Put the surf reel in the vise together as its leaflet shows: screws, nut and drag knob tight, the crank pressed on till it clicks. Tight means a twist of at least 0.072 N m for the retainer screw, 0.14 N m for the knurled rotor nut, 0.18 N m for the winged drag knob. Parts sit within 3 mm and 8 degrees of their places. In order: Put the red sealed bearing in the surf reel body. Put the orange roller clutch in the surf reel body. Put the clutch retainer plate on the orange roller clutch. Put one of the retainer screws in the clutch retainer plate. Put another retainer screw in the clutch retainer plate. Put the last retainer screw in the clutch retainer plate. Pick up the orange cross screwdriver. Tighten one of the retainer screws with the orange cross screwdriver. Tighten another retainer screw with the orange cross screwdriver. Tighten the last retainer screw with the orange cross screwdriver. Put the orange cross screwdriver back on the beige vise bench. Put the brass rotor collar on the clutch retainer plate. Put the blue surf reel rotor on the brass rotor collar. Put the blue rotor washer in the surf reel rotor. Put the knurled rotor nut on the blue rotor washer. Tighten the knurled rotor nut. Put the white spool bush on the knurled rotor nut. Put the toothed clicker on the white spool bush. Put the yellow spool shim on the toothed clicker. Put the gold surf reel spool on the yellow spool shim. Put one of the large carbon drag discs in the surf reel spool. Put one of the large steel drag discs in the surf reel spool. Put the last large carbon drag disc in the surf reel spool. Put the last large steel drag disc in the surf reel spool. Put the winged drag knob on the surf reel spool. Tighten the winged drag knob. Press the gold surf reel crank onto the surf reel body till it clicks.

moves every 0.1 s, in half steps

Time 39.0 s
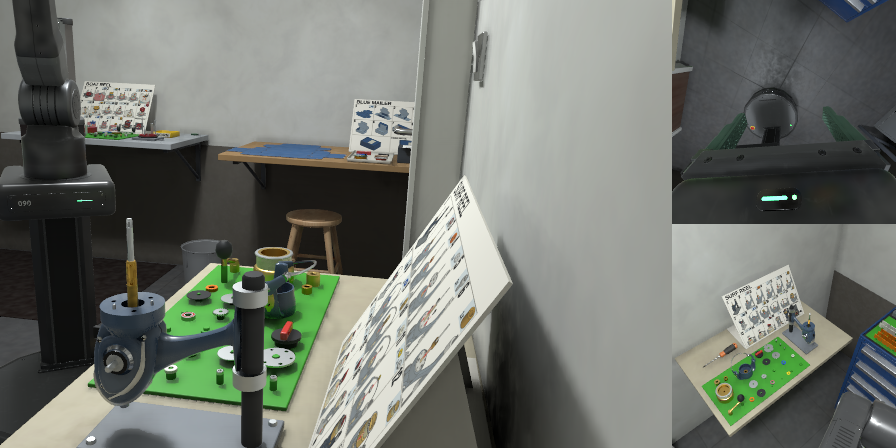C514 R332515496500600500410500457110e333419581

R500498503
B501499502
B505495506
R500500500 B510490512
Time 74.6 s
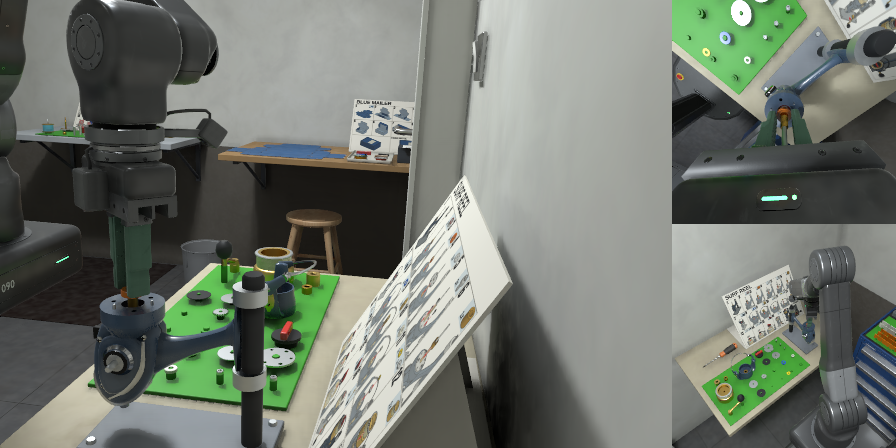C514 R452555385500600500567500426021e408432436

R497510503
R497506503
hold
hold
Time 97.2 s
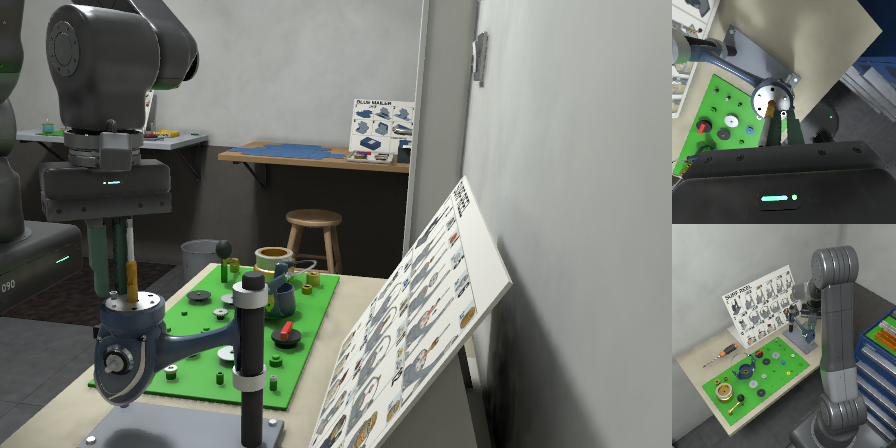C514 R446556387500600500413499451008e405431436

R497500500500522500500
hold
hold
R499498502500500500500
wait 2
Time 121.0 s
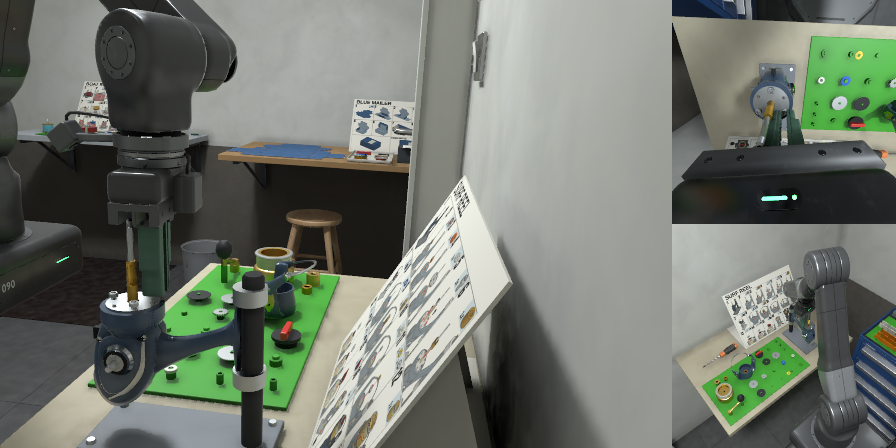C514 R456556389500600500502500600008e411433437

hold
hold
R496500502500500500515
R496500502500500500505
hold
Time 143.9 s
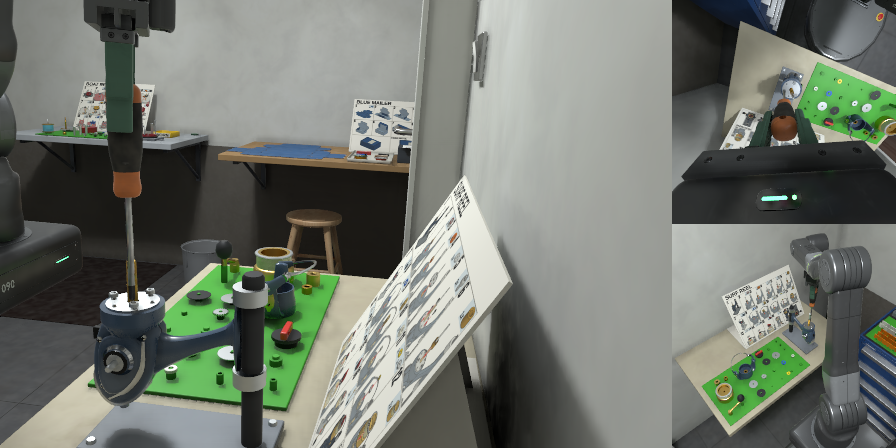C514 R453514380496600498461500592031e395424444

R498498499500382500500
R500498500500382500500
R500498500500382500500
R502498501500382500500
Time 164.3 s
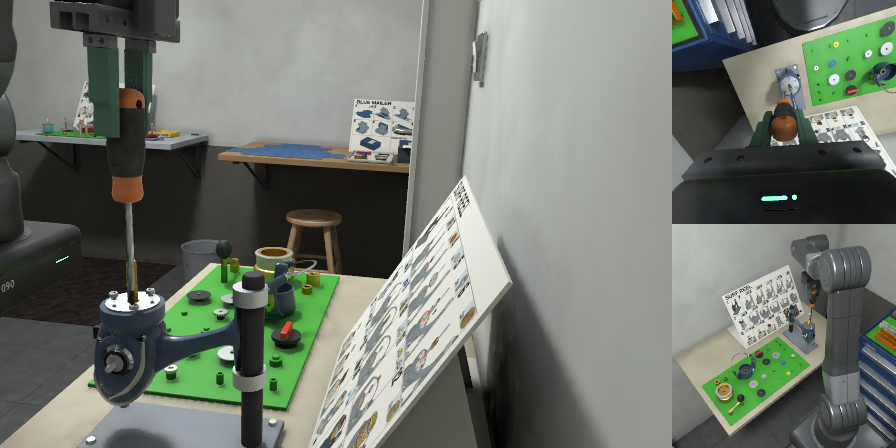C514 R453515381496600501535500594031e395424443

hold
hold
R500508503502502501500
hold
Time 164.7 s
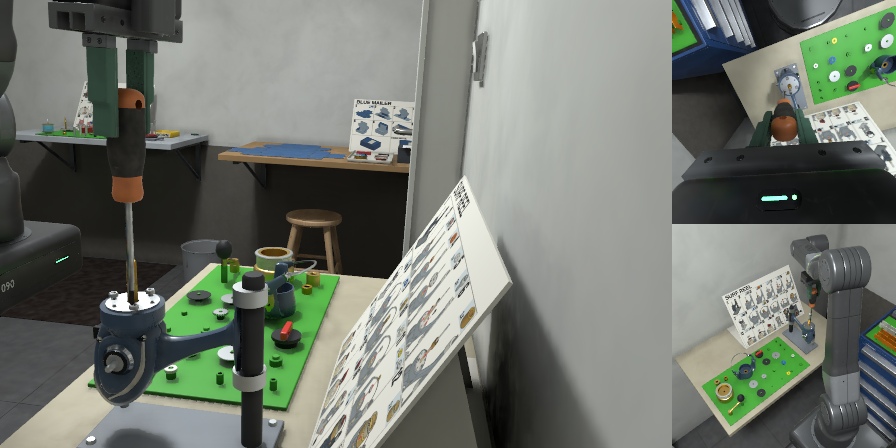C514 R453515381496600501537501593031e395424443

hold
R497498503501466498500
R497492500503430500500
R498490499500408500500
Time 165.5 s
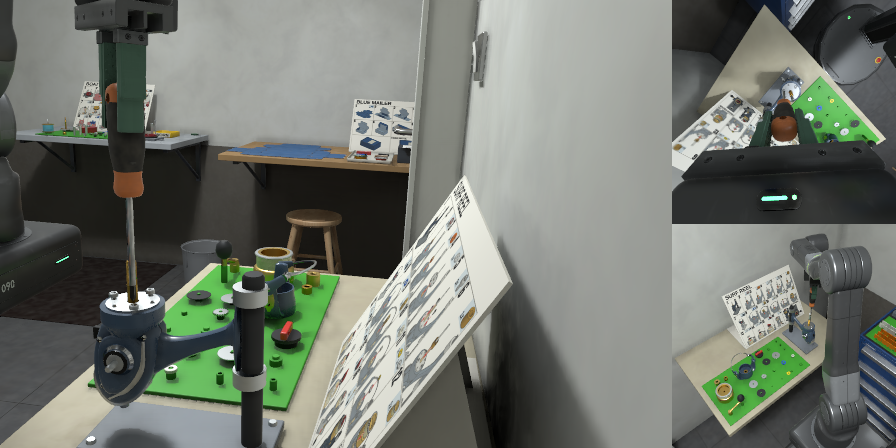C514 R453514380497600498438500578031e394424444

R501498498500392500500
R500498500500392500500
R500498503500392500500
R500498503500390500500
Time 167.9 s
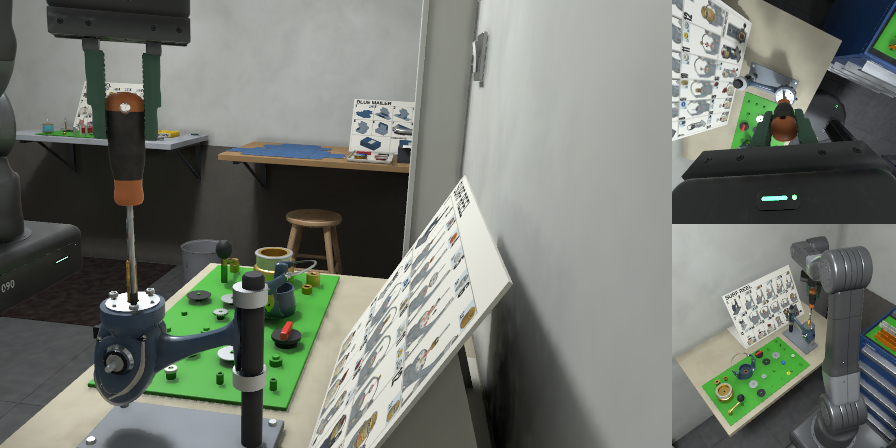C514 R454516380500600495403499474031e394423444

R497504500501566498500
R497502500501566498500
R496502502501566498500
R497502503500566500500
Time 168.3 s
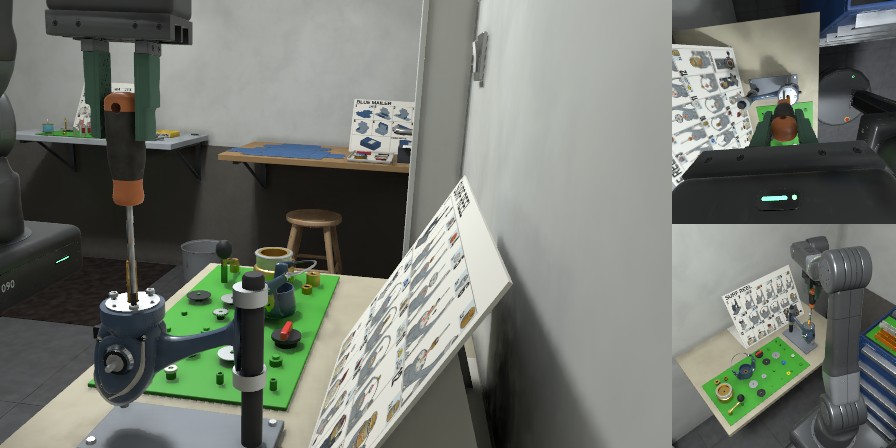C514 R453516379499600496403500522031e394424444

R497502503500566500500
R497502503500566500500
R496502505501568498500
R496502505501568498500
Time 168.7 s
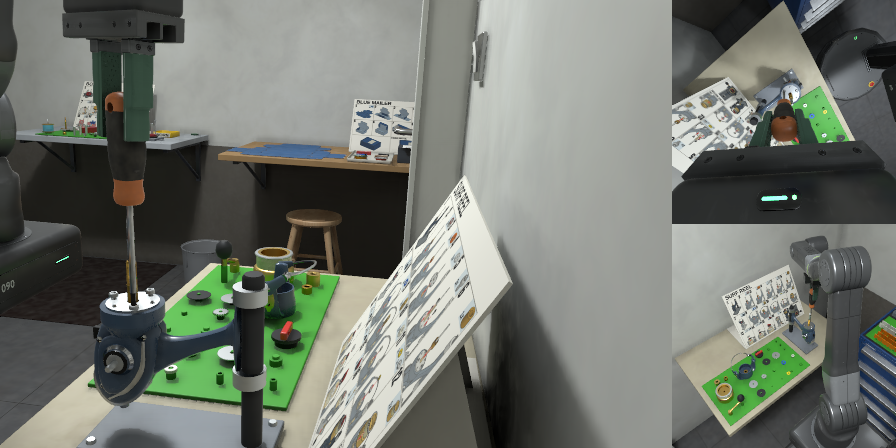C514 R453516380497600497420500561031e395424444

R499498502500492500500
hold
hold
hold
hold
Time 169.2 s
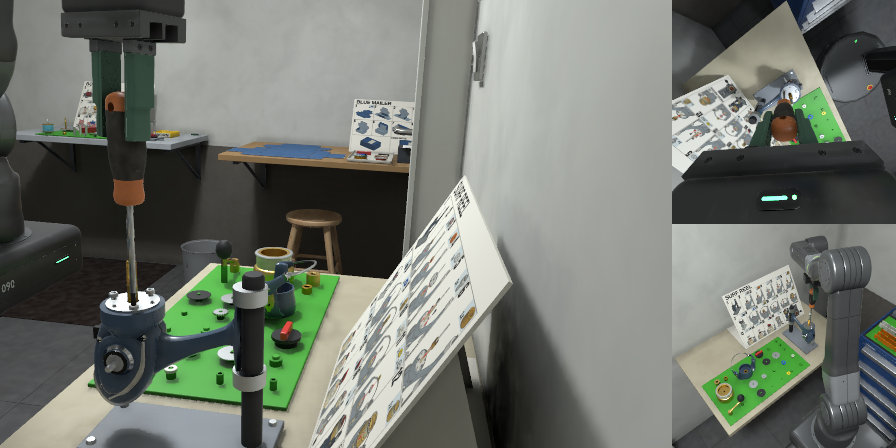C514 R453516380497600497418500558031e395424444

R499500502500516500500
R499500502500530500500
R499500502498536499500
R499500502498534499500
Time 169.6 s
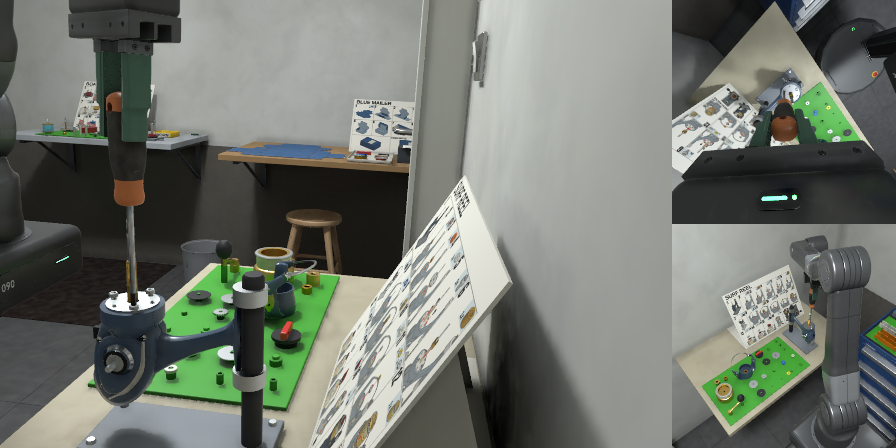C514 R453516380497600498430499571031e395424444

R499500502498522499500
hold
hold
R500488500498476499500
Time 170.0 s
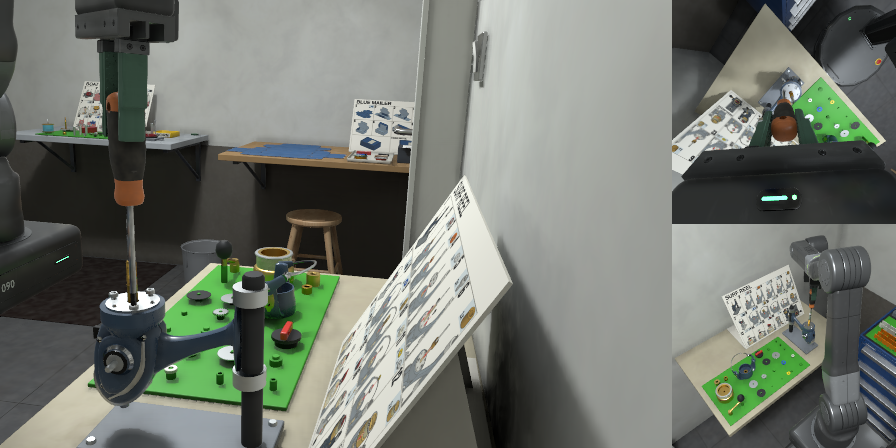C514 R453516380496600498437499577031e395424444

R501478498498444499500
R501476498500418497500
R500482500500402500500
R500490500500394500500
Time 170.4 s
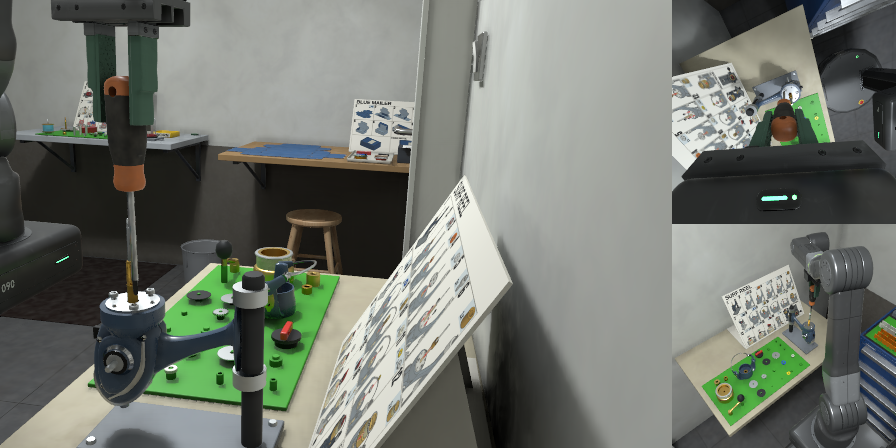C514 R454512379499600496405500531031e394423445

R502496501500392500500
R505498504500392500500
R508498506500392500500
R509498508500390500500
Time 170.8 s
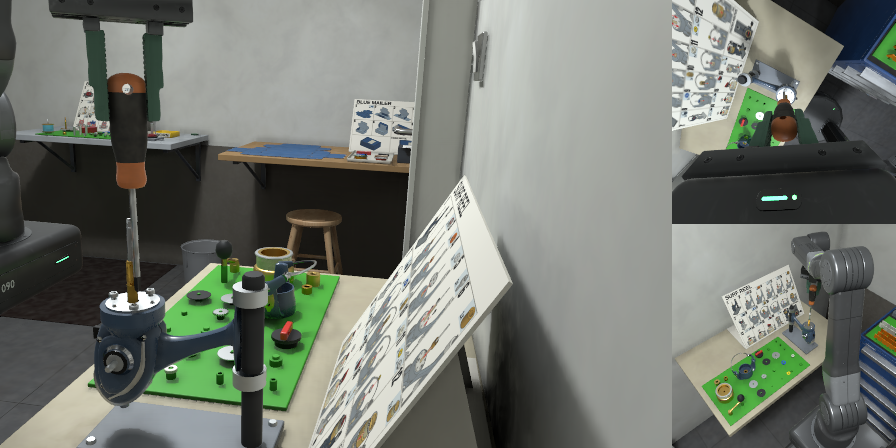C514 R455512379502600497412500452031e393423445

R511498509500390500500
R514498515500392500500
R513498519500392500500
R509498523500392500500
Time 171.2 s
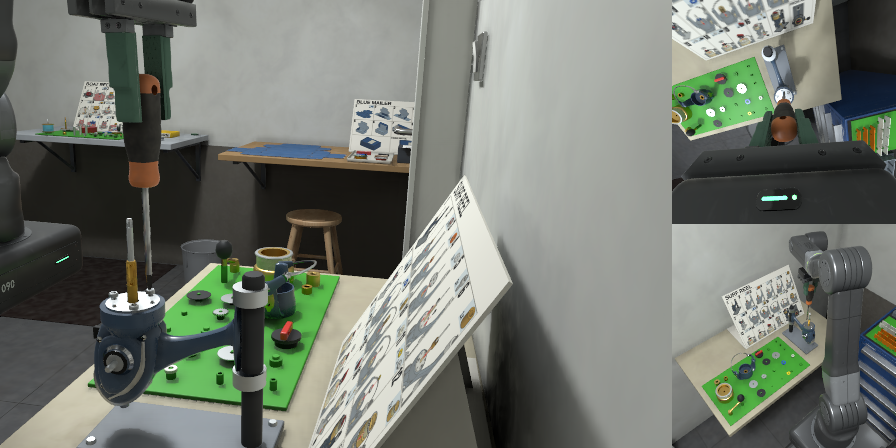C514 R458512382504600500475500403031e394423445

R505498525498392499500
R499498526498392499500
R494498526500392500500
R489498522500392500500
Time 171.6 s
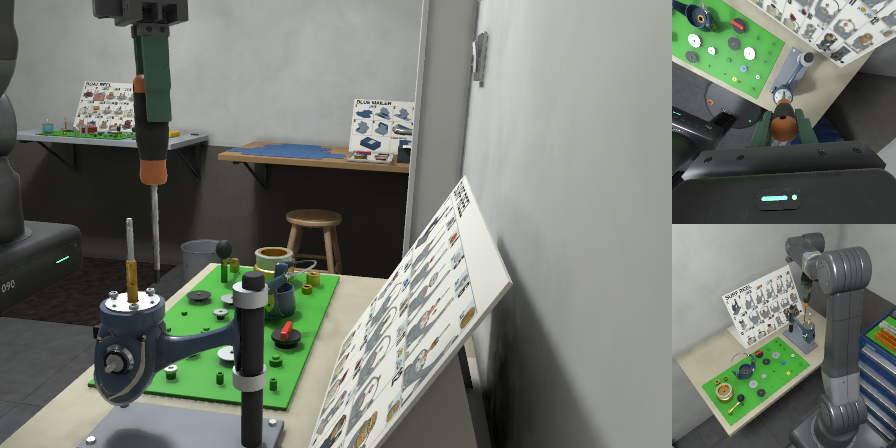C514 R458512387503600502553500415031e394423447

R486498517500392500500
R487496512500390500500
R488498508500390500500
R488498505500392500500
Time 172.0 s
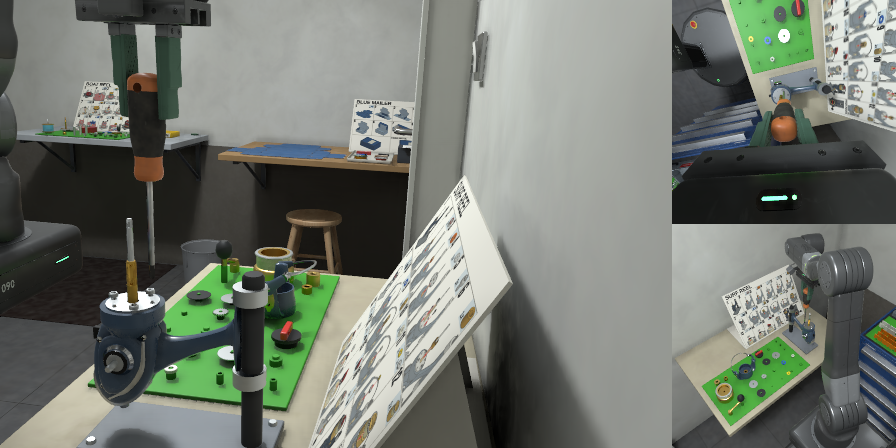C514 R456512390501600504598500482031e392422448

R490498502500392500500
R493498502500392500500
R494500500500400500500
R497500500500436500500
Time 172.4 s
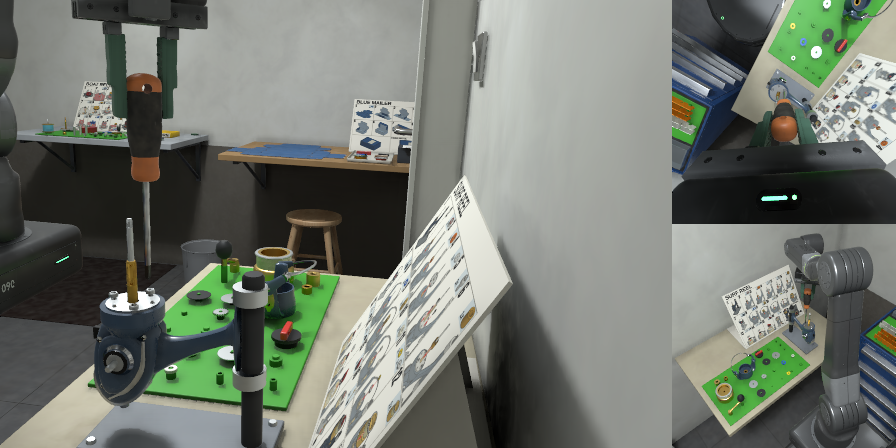C514 R454512390497600503582500557031e393422448

hold
R499498502
hold
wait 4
R499502502500498497500
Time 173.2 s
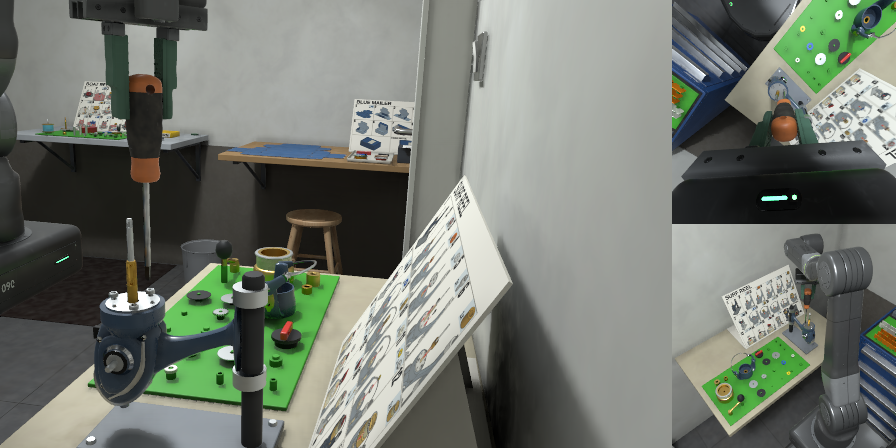C514 R454512390497600503576500565031e393422448

R499508502
R497510500
R497510500500508500500
R500508503500548500500
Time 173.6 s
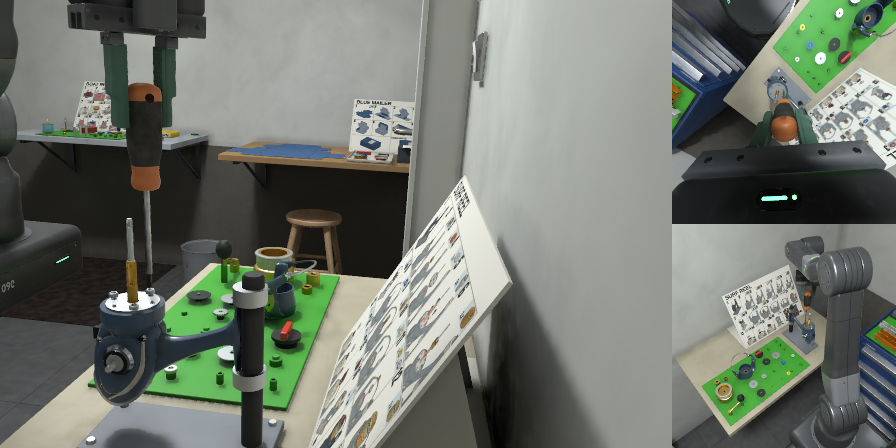C514 R454514389498600503577499564031e393422447

R503506503500592500500
R502502501500614500500
R503500500500618500500
R502500501497616500500
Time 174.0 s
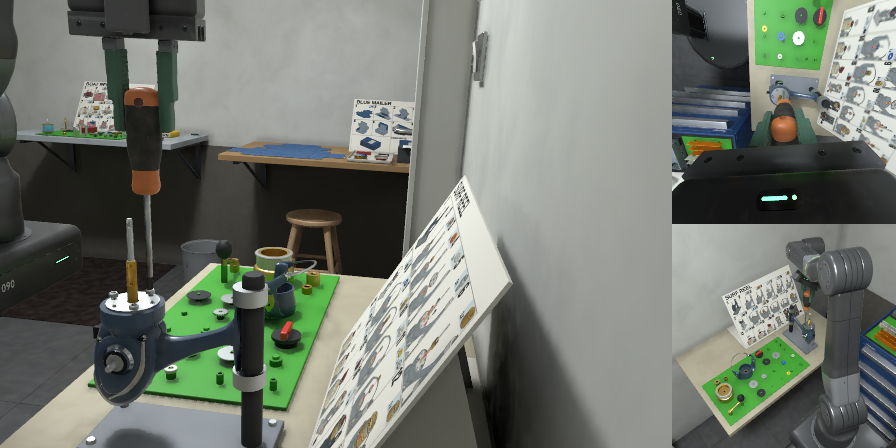C514 R455515390501600505600499491031e393422447

R502502501497616500500
R500500500497618500500
R500500497500618500500
R500500497500616500500
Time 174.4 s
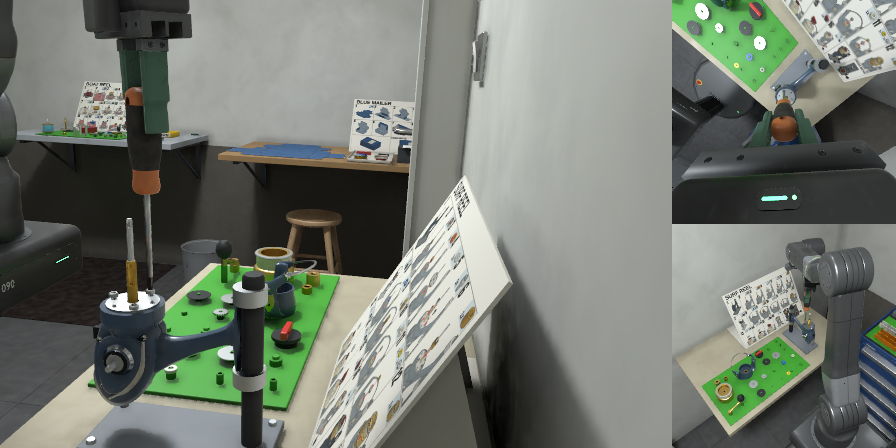C514 R456515389504600502557499418031e392422448

R498502499500616500500
R498500499499618502500
R498500499499618502500
R497500497500618500500
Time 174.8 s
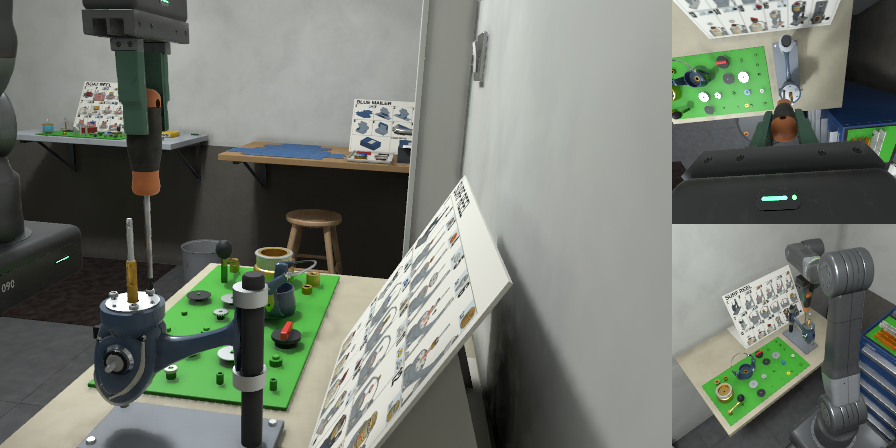C514 R456515389503600498472499404031e392422448

R496500499500618500500
R496500499500616500500
R496500499500616500500
R494500500500618500500
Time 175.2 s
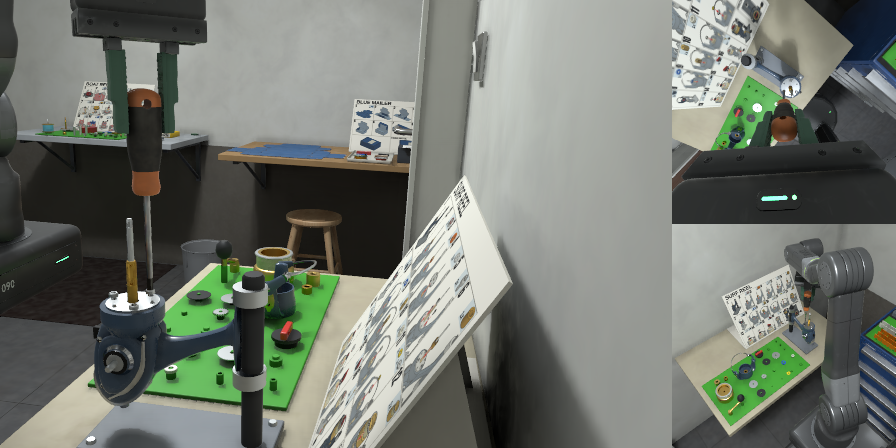C514 R455515388501600497408499460031e392422448

R496500502500618500500
R496500502500618500500
R496500502500616500500
R496500505500616500500
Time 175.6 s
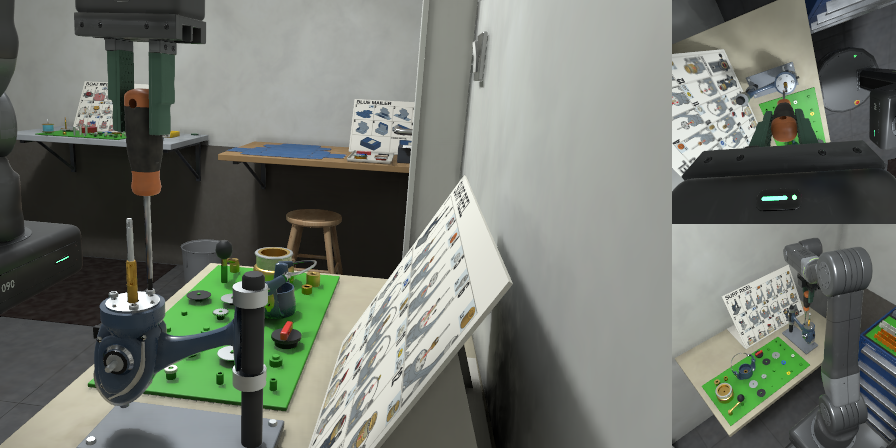C514 R455516388498600497411499546031e393422448

R496500505498618499500
R498500506498618499500
R499500504500618500500
R500500503500616500500
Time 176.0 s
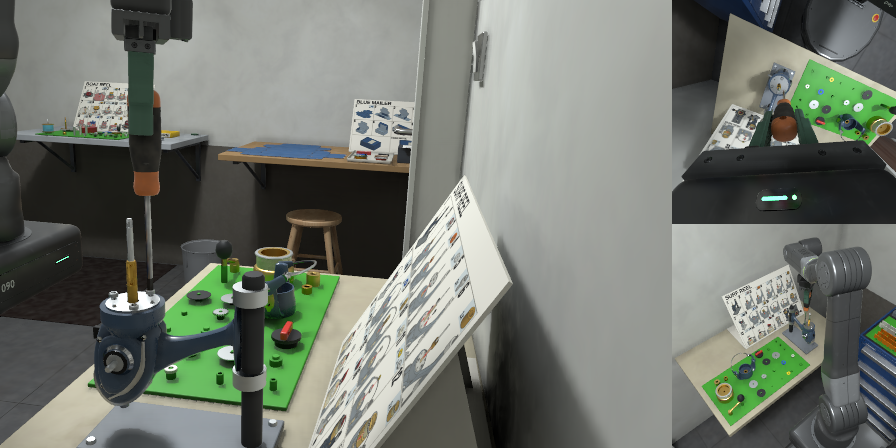C514 R454516389496600500479499598031e394423448

R499498504498602499500
R499490502498534499500
R499482502498456499500
R500484500498410499500
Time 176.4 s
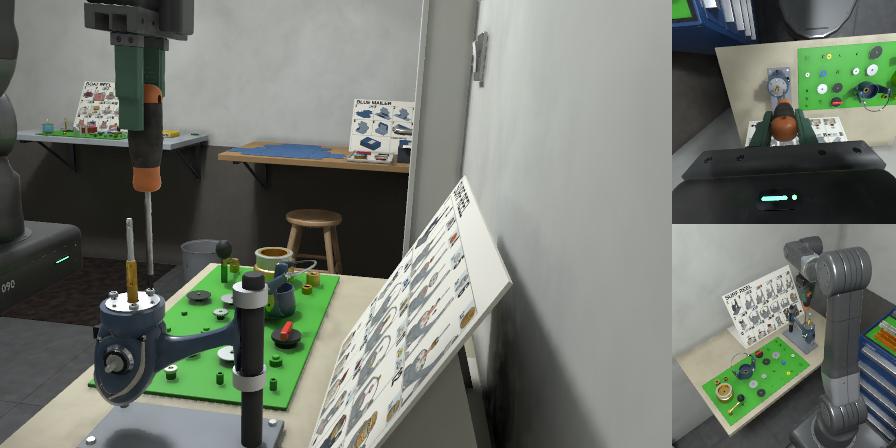C514 R454514389496600501505499600031e393422448

R498492499500390500500
R498498499500384500500
R500500500500382500500
R500498500500382500500
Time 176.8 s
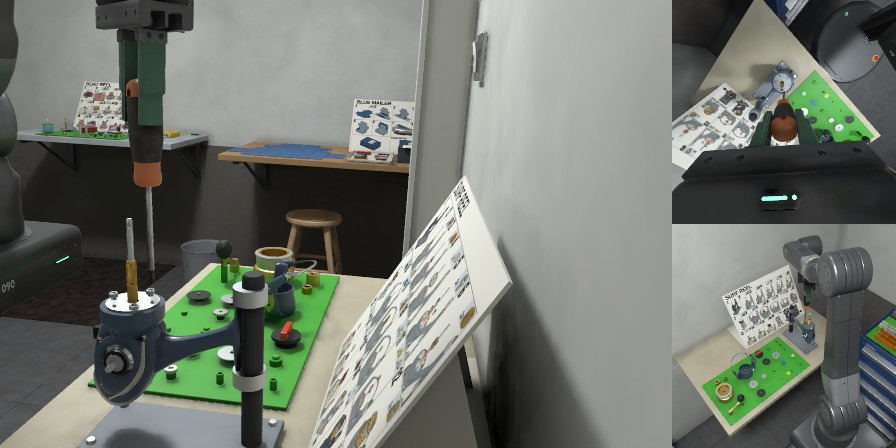C514 R455513388497600498428500569031e392422449

R500498500500382500500
R500498500500382500500
R502498501500382500500
R502498501500382500500
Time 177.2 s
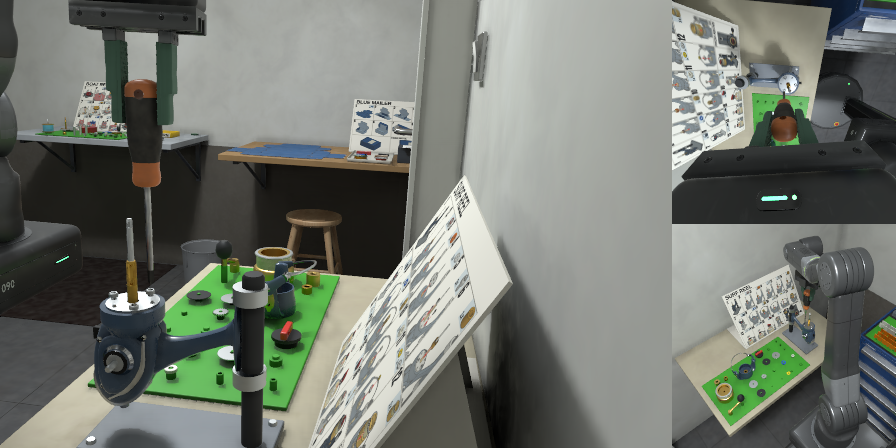C514 R455513388500600496401499488031e392422449

R502498501500382500500
R502498501500382500500
R502498504500382500500
R500498506500382500500
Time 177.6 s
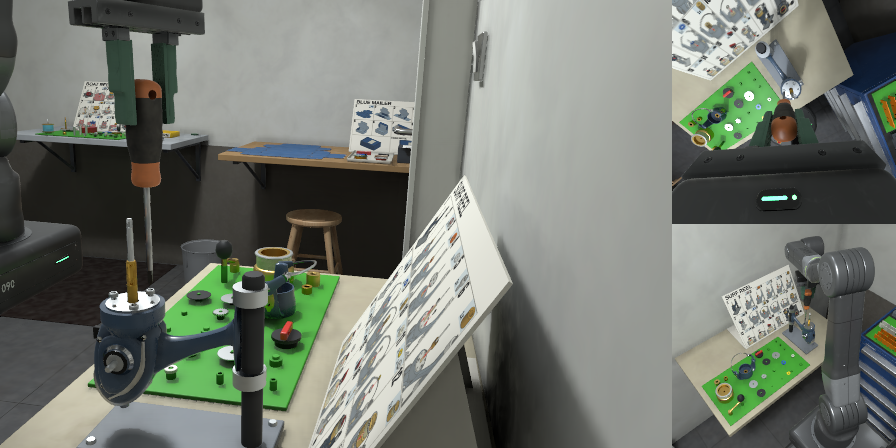C514 R456513388503600498447500415031e391422449

R500498506500382500500
R499498504500382500500
R499498504500382500500
R498498506498382499500
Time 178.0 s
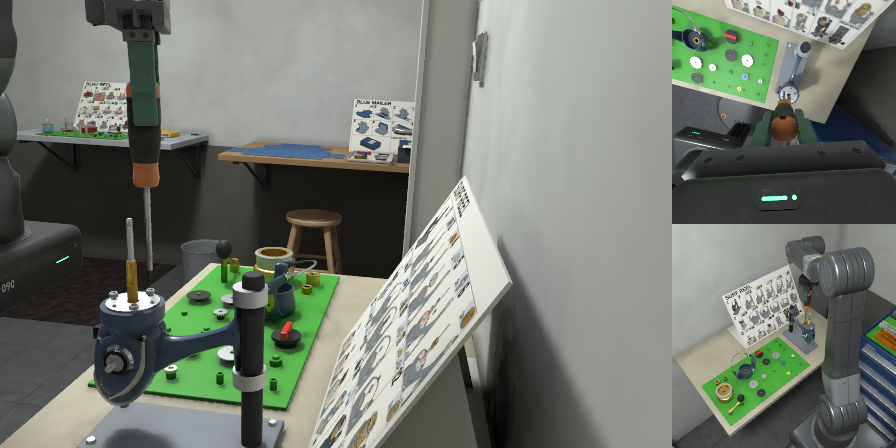C514 R456513389503600501533500405031e392422448

R498498506498382499500
R495498506500382500500
R495502503500390500500
R496508502500432500500
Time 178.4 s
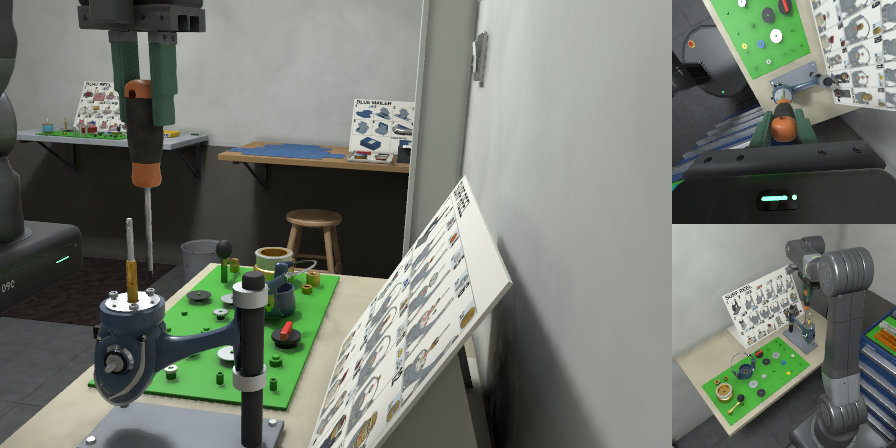C514 R456514390502600503593499464031e392422448

R499514502500476500500
R499510502
hold
hold
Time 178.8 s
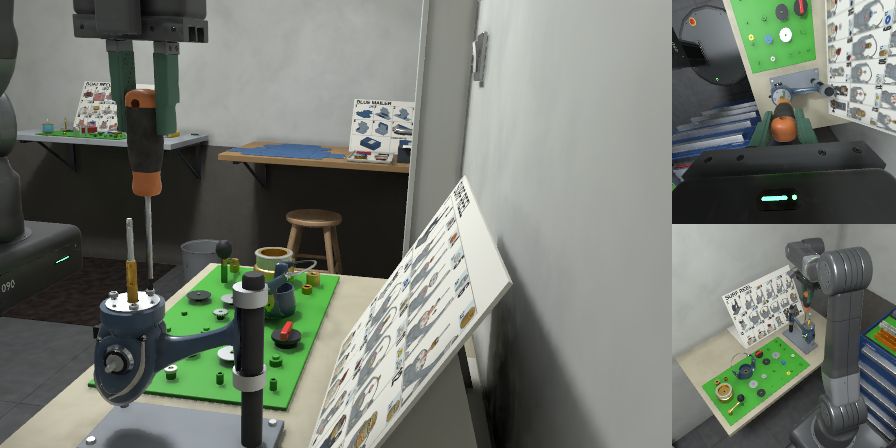C514 R456516390501600504596500474031e393422447

R499500502498548499500
R500502500498596499500
R500502500500614500500
R501502498500614500500
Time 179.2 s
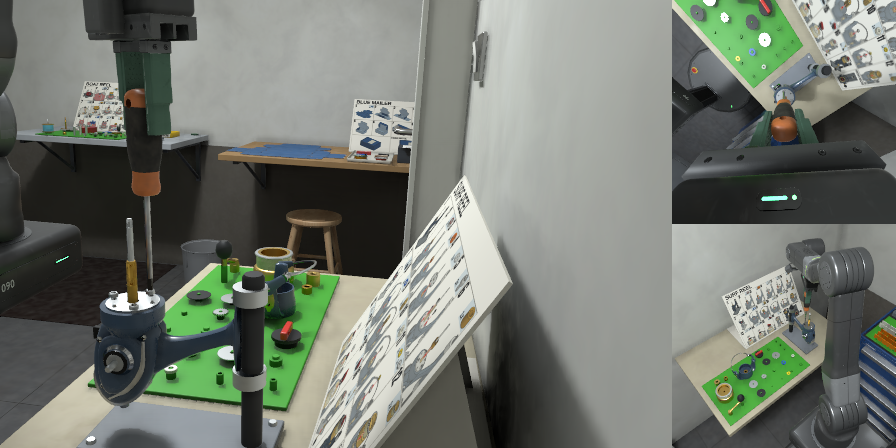C514 R456516390503600502567499426031e392422448

R501502498500614500500
R500502500500616500500
R498502499500616500500
R498502499500614500500
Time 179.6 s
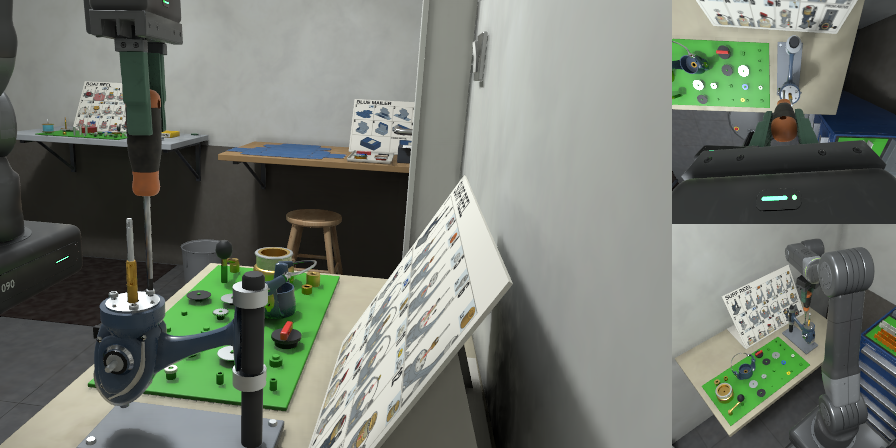C514 R456516389504600499487499401031e392422448

R497502497500616500500
R496502499500616500500
R496502499500616500500
R494502500500614500500
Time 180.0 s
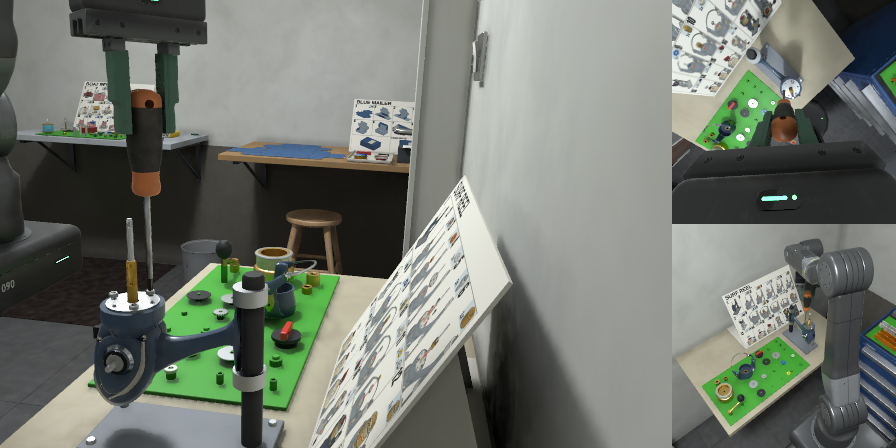C514 R456516388501600496416499446031e392422449

R494502500500614500500
R494502500500616500500
R496502502500616500500
R496502502500616500500
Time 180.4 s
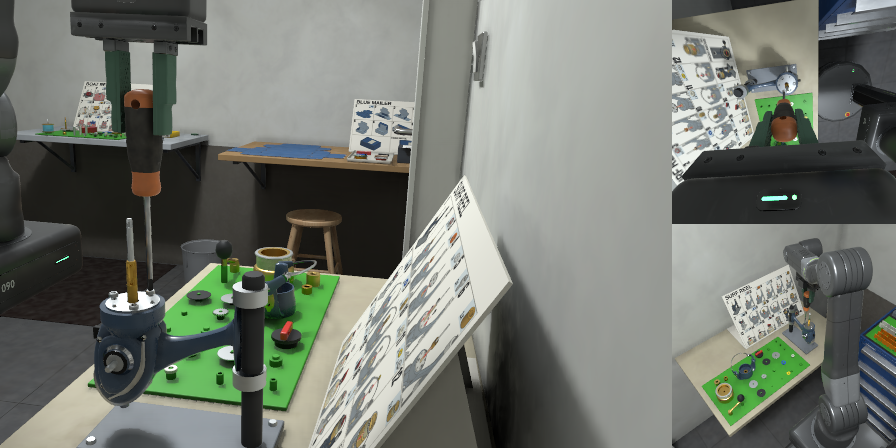C514 R455516388498600497404499528031e393422448

R496502505500616500500
R496502505500616500500
R496502505500614500500
R496502505500614500500
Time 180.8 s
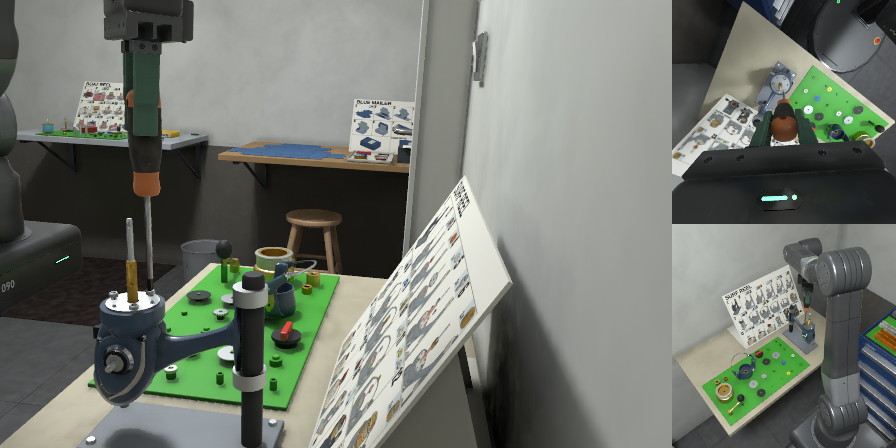C514 R454516388496600499450499587031e393422448

R498502506500616500500
R499500504500602500500
R499494502500532500500
R497486500500456500500
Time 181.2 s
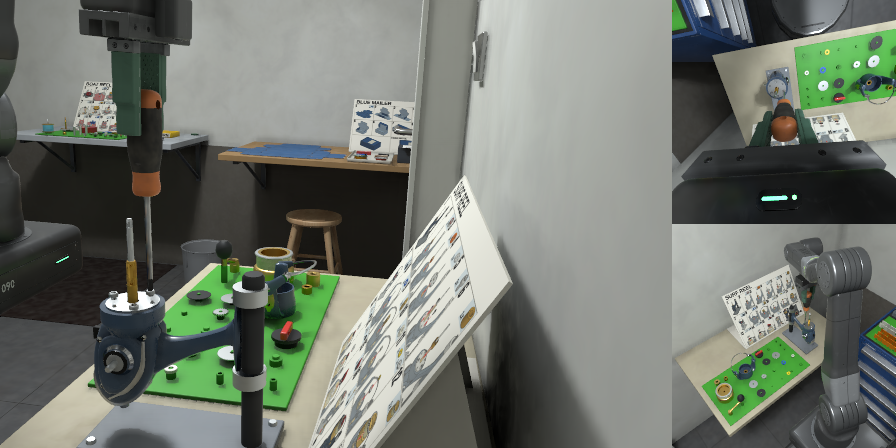C514 R454516389496600502519499598031e393423447

R498484499500410500500
R498492499500390500500
R500498497500384500500
R501498498498382499500
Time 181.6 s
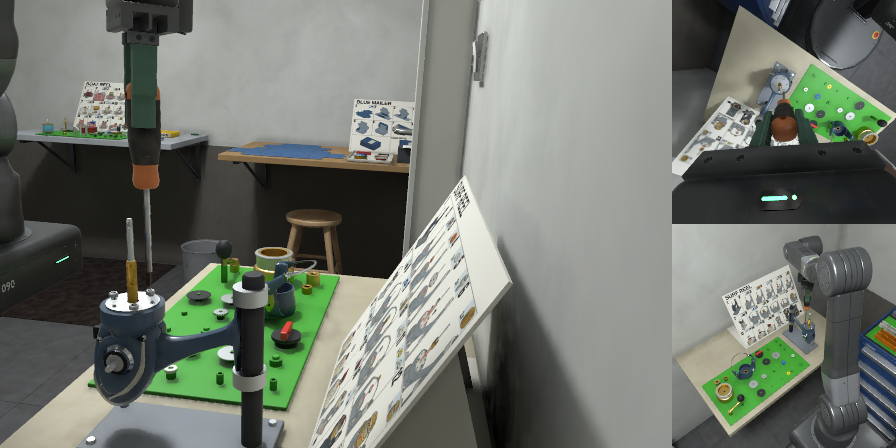C514 R454514388496600499445499584031e393422448

R501498498498382499500
R500498500500382500500
R502498501500382500500
R502498501500382500500
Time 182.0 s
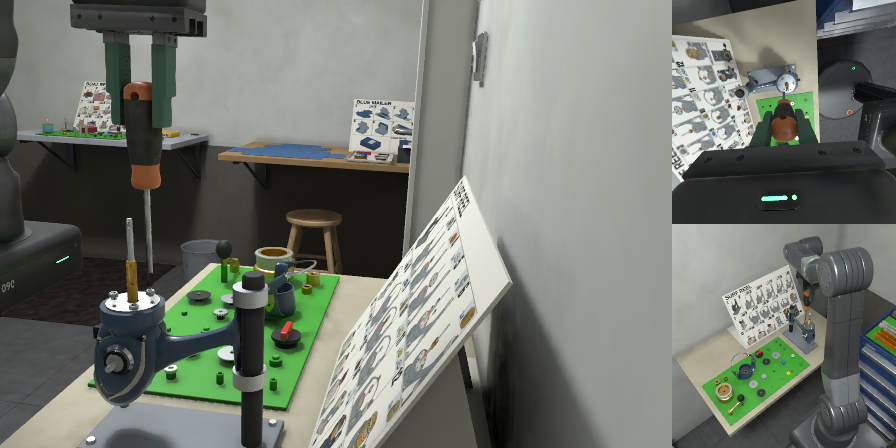C514 R455514388499600496401499510031e392422449

R500496503500382500500
R500496503500382500500
R500498503500382500500
R502498504500382500500
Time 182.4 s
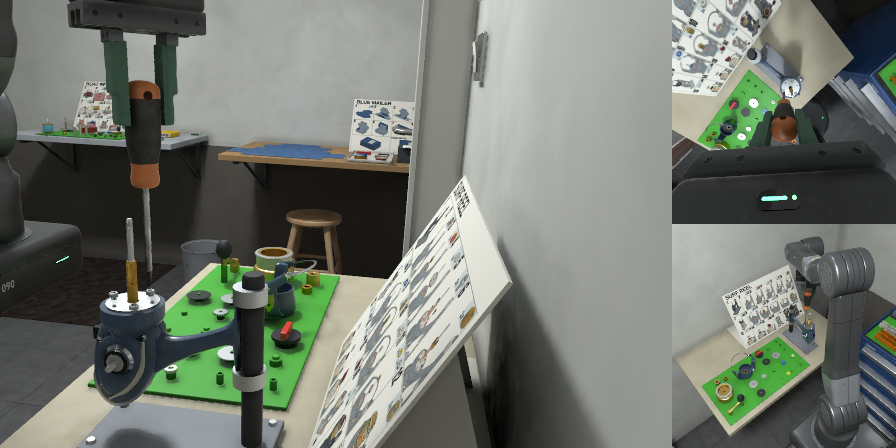C514 R455514388502600497429500429031e391422449

R500498506500382500500
R500500506500382500500
R499498504500382500500
R499498504500382500500
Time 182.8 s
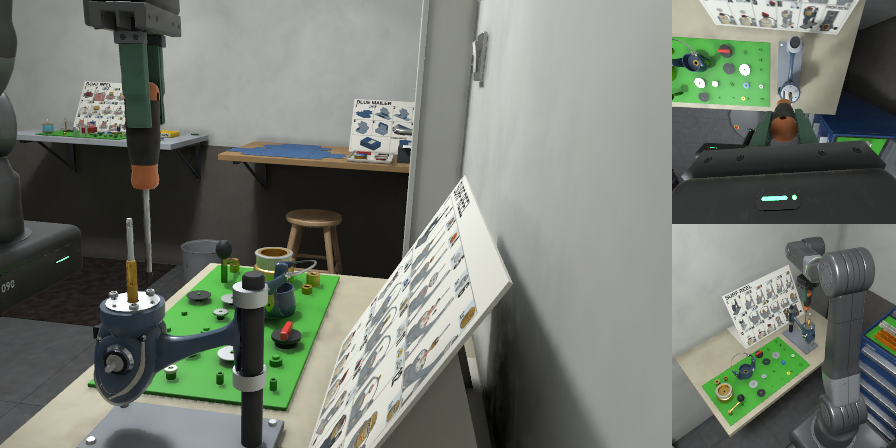C514 R456514389504600500499500400031e391422448

R498498506498382499500
R496498505498382499500
R496498505500382500500
R496500505500390500500
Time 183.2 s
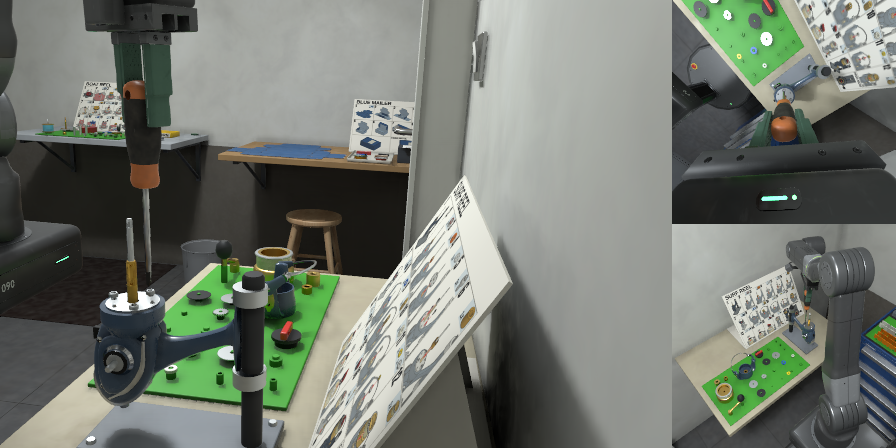C514 R455514390503600503584499446031e392422448

R496508502500430500500
R496514502
R499512502500496500500
hold
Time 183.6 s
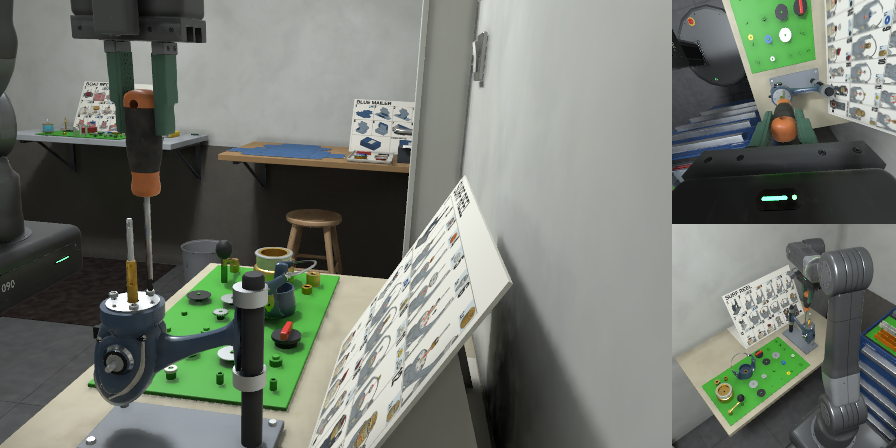C514 R455516390502600504597499474031e393422447

hold
R499502502500550500500
R502502501500598500500
R502502501500614500500
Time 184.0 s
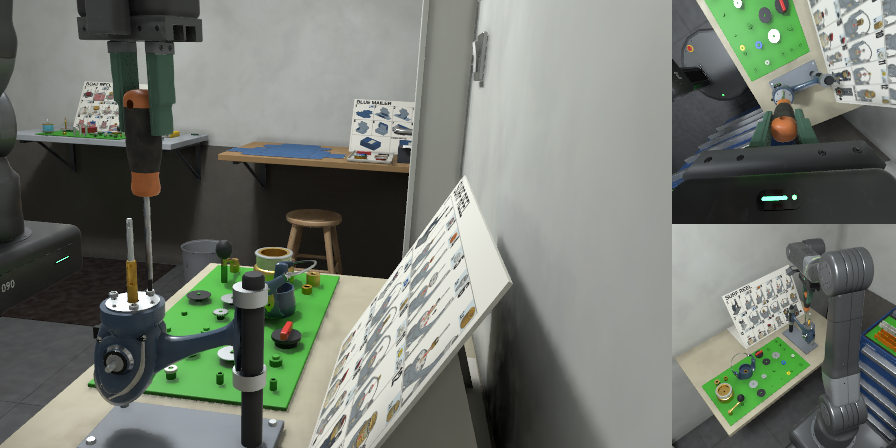C514 R455516390503600503582499443031e392422448

R501502498500616500500
R500502497500616500500
R500502497500616500500
R500502497500618500500
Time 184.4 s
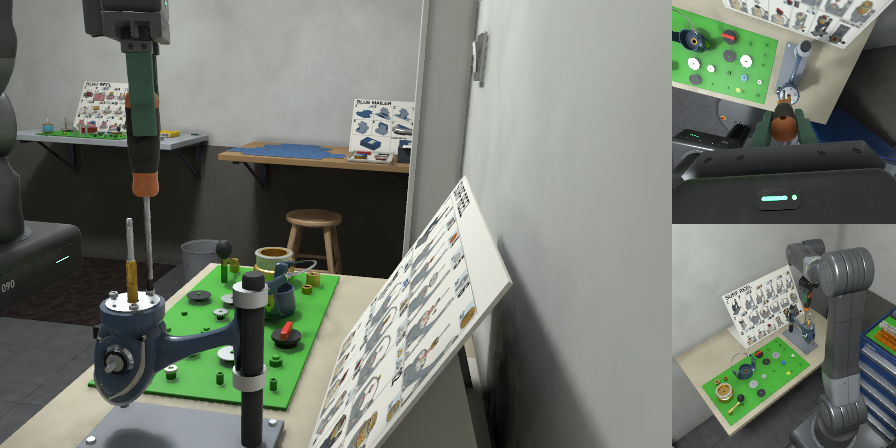C514 R456516389504600500510499401031e392422448

R498502499500618500500
R498502499500616500500
R497502497500616500500
R496504499500618500500
